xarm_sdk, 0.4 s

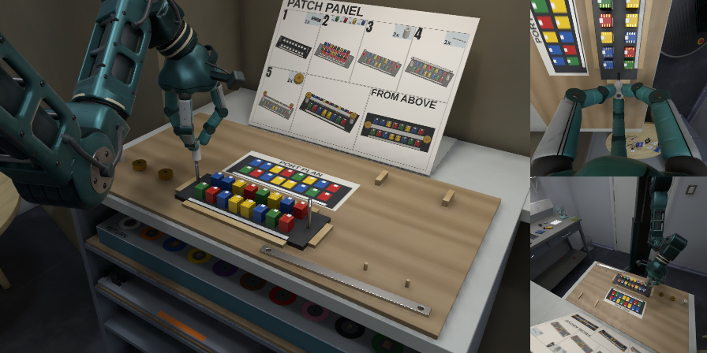R 530 -97 109, 0 0 -100, -53 85 0, 10, tips 0 -13 151, 12 7 151, -12 7 151. Base. Camera -178 -289 464, 86 9 -51, 10 -99 0
arm.set_servo_cartesian([530.1, -96.7, 109.0, -179.9, 0.2, -148.0])
arm.set_gripper_position(59)
arm.move_thumb(0.0, -13.3, 150.7)
arm.move_index(11.6, 6.7, 151.3)
arm.move_middle(-11.7, 6.7, 151.1)
base.move(0.0, 0.0, 0.0)

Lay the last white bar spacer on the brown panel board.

arm.set_servo_cartesian([530.1, -96.7, 114.0, -179.9, 0.1, -148.0])
arm.set_gripper_position(0)
arm.move_thumb(0.0, -9.1, 148.5)
arm.move_index(4.3, 2.5, 147.7)
arm.move_middle(-3.8, 2.8, 147.1)
